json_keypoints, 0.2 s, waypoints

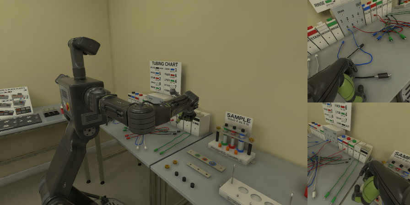R 423 -379 1070, -11 43 -90, 97 26 0, 17, tips 17 25 106, 17 69 108, 7 44 74, -10 41 66, -21 39 60. L 315 383 847, -7 -30 -95, -97 23 0, 27, tips 16 -18 106, 16 -75 108, 6 -44 74, -10 -40 66, -21 -39 60. Base. Camera -243 -976 1445, 60 75 -28, 78 -63 -1
{"right": {"points": [436.9, -430.6, 1177.8, 405.6, -384.0, 1070.2, 441.1, -374.6, 1070.2], "thumb": [17.2, 24.8, 106.3], "index": [16.9, 69.5, 107.8], "middle": [6.6, 43.6, 74.2], "ring": [-10.0, 40.5, 65.7], "little": [-21.1, 38.8, 59.8]}, "left": {"points": [323.1, 418.8, 961.3, 292.2, 388.0, 847.1, 337.5, 377.4, 847.2], "thumb": [16.4, -17.9, 106.3], "index": [16.2, -75.2, 107.8], "middle": [6.3, -43.8, 74.1], "ring": [-10.2, -40.4, 65.8], "little": [-21.4, -39.1, 59.7]}, "base": [0.0, 0.0, 0.000]}

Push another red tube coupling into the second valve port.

{"right": {"points": [437.1, -430.6, 1177.8, 405.6, -383.8, 1070.2, 441.4, -374.4, 1070.2], "thumb": [16.9, 24.4, 106.8], "index": [17.1, 70.2, 107.3], "middle": [6.6, 43.6, 74.3], "ring": [-10.0, 40.5, 64.8], "little": [-20.8, 38.7, 59.9]}, "left": {"points": [323.6, 418.8, 964.5, 293.0, 388.0, 850.3, 337.8, 377.4, 850.4], "thumb": [16.6, -18.7, 106.0], "index": [16.2, -74.6, 107.9], "middle": [5.7, -44.1, 74.3], "ring": [-10.3, -40.2, 66.1], "little": [-20.7, -39.2, 59.5]}}
